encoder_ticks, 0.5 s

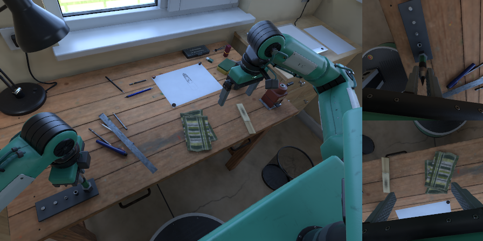R joints 83 53 -59 126 -78 113 -106, 440 -238 229, 0 0 -100, 0 100 0, 110. L joints 73 63 -66 130 89 -101 -48, 435 279 126, 0 0 -100, 92 -39 0, 15. Torso joints 501. Base. Camera 158 205 699, 46 -39 -80, -48 -87 14
2991,2648,1379,3476,1158,3335,842,110,2875,2768,1302,3525,3066,894,1500,15,501,0,0,2048

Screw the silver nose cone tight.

2991,2648,1379,3476,1158,3335,842,110,2866,2766,1312,3527,3065,891,914,11,501,0,0,2048
